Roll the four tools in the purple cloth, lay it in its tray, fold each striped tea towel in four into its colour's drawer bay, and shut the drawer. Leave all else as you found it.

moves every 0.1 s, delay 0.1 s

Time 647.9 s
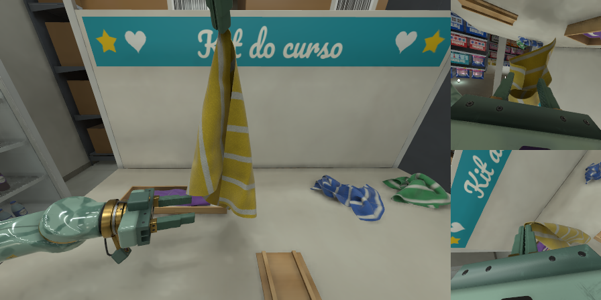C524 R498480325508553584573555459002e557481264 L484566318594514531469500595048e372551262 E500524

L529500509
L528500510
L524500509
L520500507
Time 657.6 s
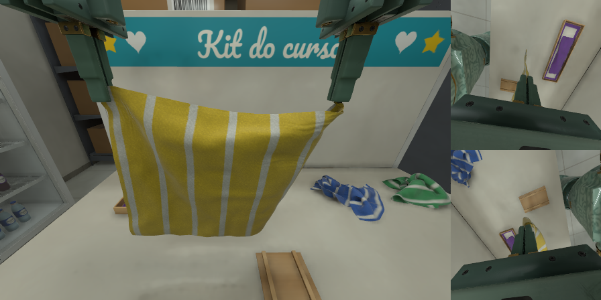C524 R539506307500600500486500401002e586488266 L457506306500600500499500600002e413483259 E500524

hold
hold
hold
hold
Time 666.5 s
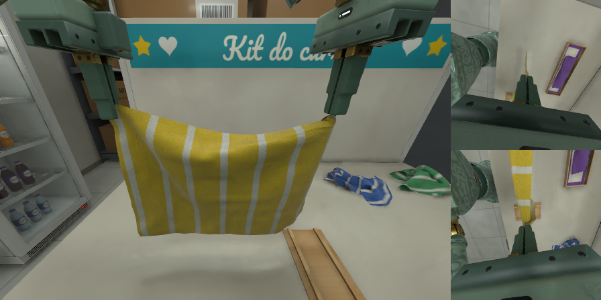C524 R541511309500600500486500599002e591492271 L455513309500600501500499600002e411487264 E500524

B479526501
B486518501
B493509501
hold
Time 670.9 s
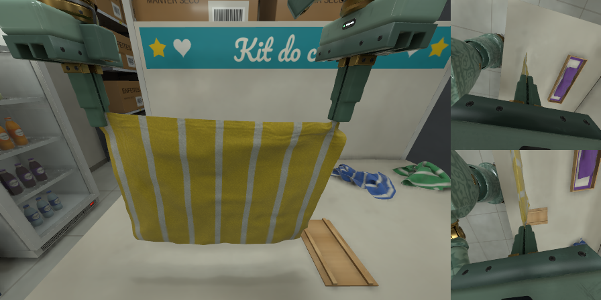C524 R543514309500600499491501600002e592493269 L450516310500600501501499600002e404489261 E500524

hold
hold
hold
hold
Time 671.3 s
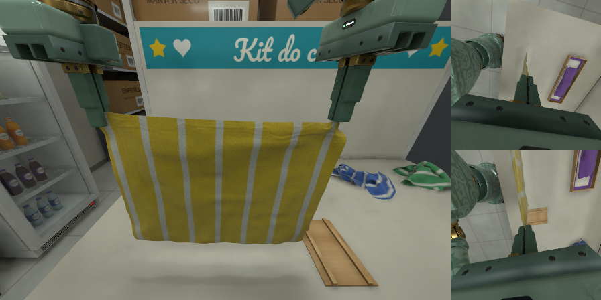C524 R543514309500600499491501600002e592493269 L450516310500600501501499600002e405489261 E500524

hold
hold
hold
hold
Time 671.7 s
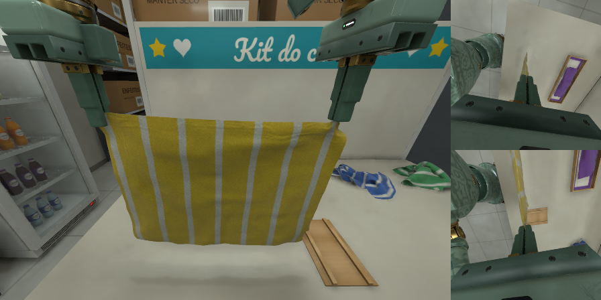C524 R543514309500600499491501600002e592493269 L450516310500600501501499600002e405489261 E500524

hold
R500500491500501500500 L500501492
R500501483 L500503484
R500503476501501499500 L500505476
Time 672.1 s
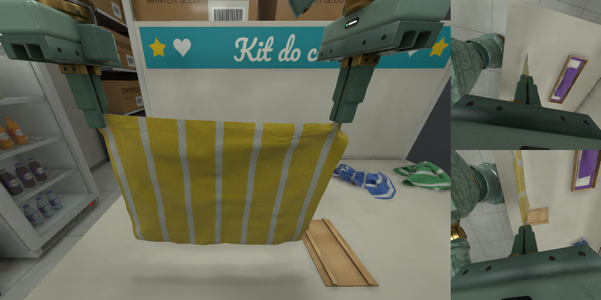C524 R543514307500600499492501600002e593493268 L450516308500600501501499600002e404489261 E500524

R499505473500501499500 L501507471e482511497
R499507469500501500500 L501509468e481513498
R499509467499501500500 L500511467e481512497
R500509465499501500500 L500512466e482514499
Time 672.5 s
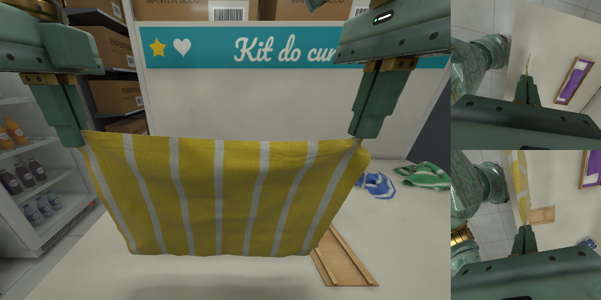C524 R542516295501600501493499600002e598496267 L451519296500600501501499600002e397493259 E500524

R499509465499501500500e512507497 L500513466e484516502
R499511469e510507497 L500515468
R499512472 L500516470
R500516474 L500518473
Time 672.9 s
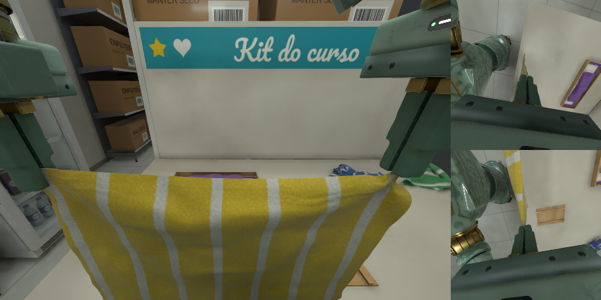C524 R542522280501600500494500600002e604501267 L451526280500600502501498600002e388500259 E500524

R500520476 L500520475
R500524480 L500523480
R499525486 L500525486
R499521498 L500522498
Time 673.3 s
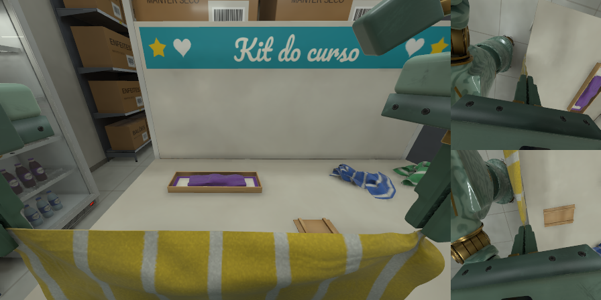C524 R542530273501600500494500600002e606506270 L451535273500600501501499600002e385504259 E500524

R500517509 L501518509
R500514519 L501514520
R500513526 L500513526
R500512529 L499513529
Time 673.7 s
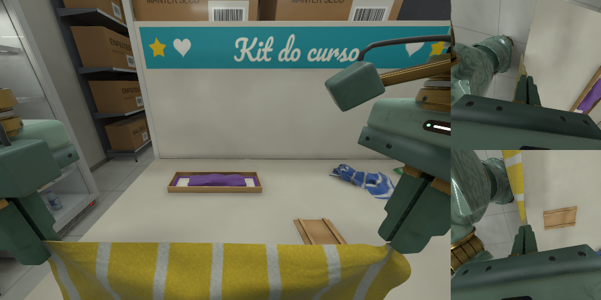C524 R542538279501600499494501600002e607512273 L451543279500600500501500600002e384509263 E500524

R501512529 L499513530
R502513531 L499513532
R502514533 L499513534
R501514535 L500513536
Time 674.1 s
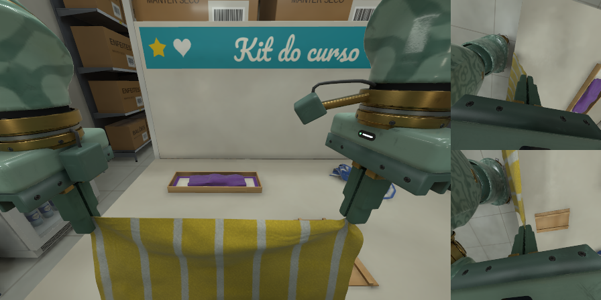C524 R542543291501600499494501600002e607515275 L450548291500600500501500600002e385512266 E500524

R500514535 L500513536
R500514535 L500514535
R500515534 L501515534
R500516533 L501516533
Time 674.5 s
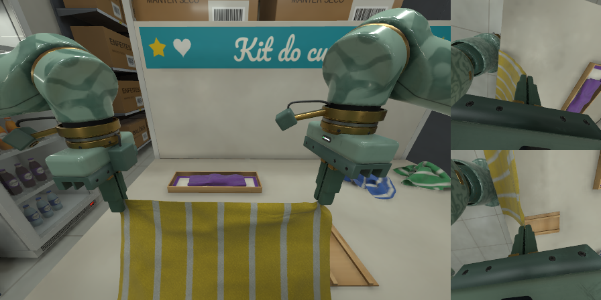C524 R543550306501600499494501600002e605517278 L450554306500600500501500600002e388514271 E500524

R501516533 L501515532
R501516532 L500515532
R501516533 L500516532
R500517535 L500517534
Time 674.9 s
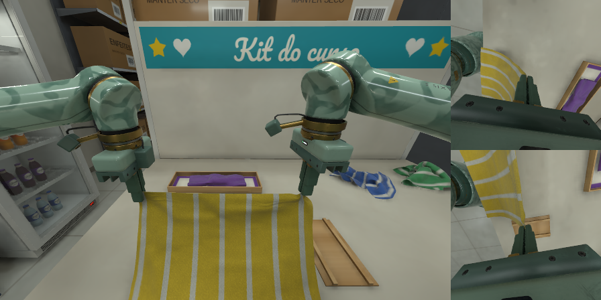C524 R543557320501600499494501600002e602521282 L451561320500600500501500600002e393517277 E500524

R499517537 L501517535
R499517538 L501517536
R499516536 L502516535
R500512529 L501513528
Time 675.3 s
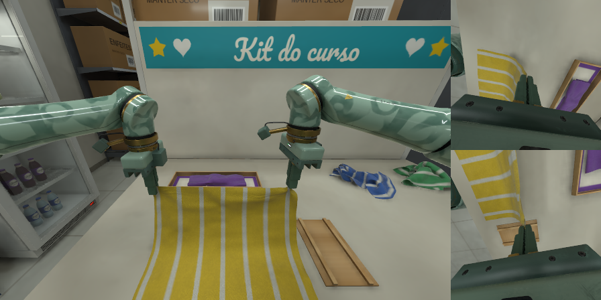C524 R543564335501600498494502600002e596524287 L451569335500600500501500600002e399520283 E500524

R501508520 L500509520
R500503509 L500503510
R500500503
L500499500
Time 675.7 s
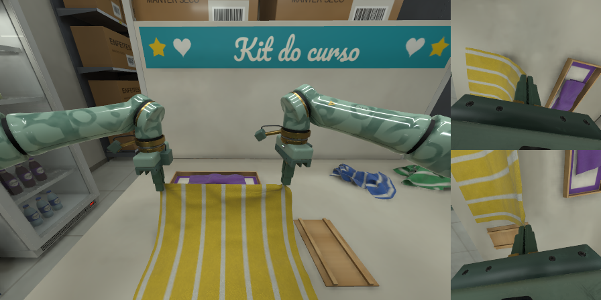C524 R543568343501600499494501600002e591526290 L451573342500600501501499600002e404523287 E500524

hold
hold
hold
hold
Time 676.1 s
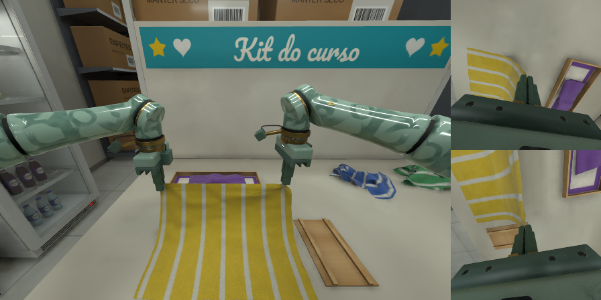C524 R543568343501600499494501600002e591526290 L451573342500600501501499600002e404523287 E500524

hold
hold
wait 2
R500499493501501500500 L500499494
R500499486 L500499489
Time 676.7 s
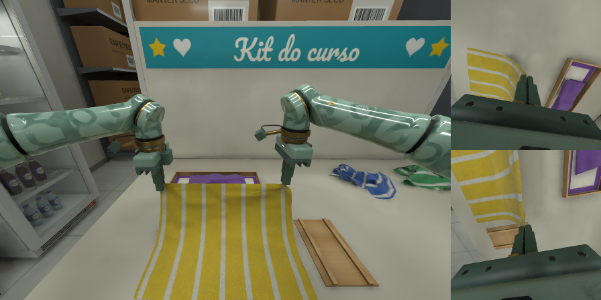C524 R543568343501600500495500600002e591526290 L451573342500600501501499600002e404523287 E500524

R500499480500501500500 L500498484
R499499477 L501497482
R499499476 L500498480
R500499476 L500498478
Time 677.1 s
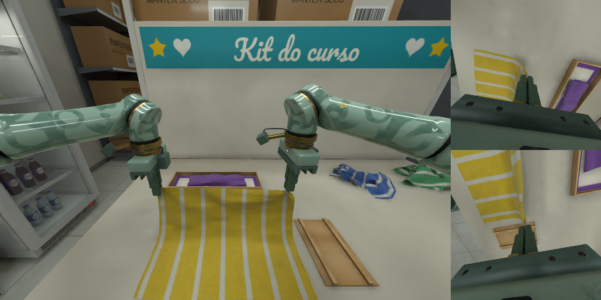C524 R543568334501600500496500600002e596526288 L451572336500600501501499600002e400522285 E500524

R500501477500501501500 L500500478
R500505478 L501503478
R499509478501500500500 L500508478501500499500
R499512477 L499512478
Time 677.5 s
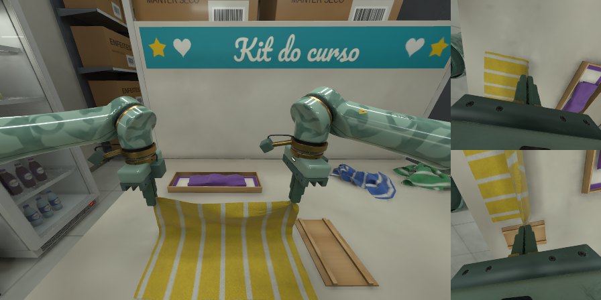C524 R543569325500600501497499600002e601528285 L452573326500600501501499600002e395523282 E500524

R499513478502500500500 L499514478501500500500
R500514479 L500514479501500500500
R501514479501500500500 L500514479502500500500
R500514479501500500500 L500515478502500500500
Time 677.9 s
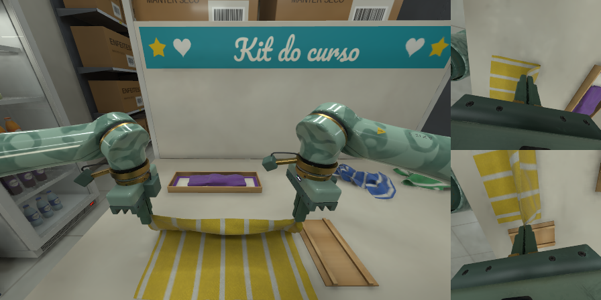C524 R543576315500600504496496600002e607534282 L451580316501600504500496600002e388527278 E500524

R500514479502500500500 L499516478
R501515480 L499516480501500500500
R501516481501500500500 L500516481501500500500e492505494
R500516482501500500500 L500516483501500500500
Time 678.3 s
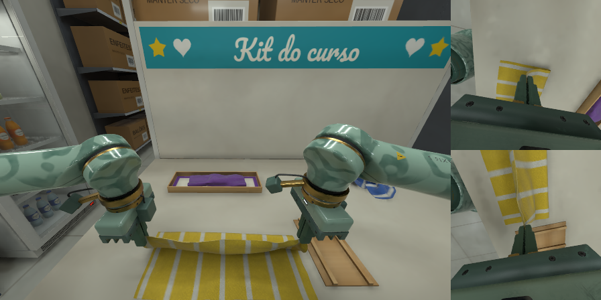C524 R543582308500600506496494600002e610537281 L451586309501600506500494600002e385531276 E500524

R500515483 L500516484501500500500
R500515484501500500500 L500517485501500500500
R500516486 L500516488
R499515487 L500516488
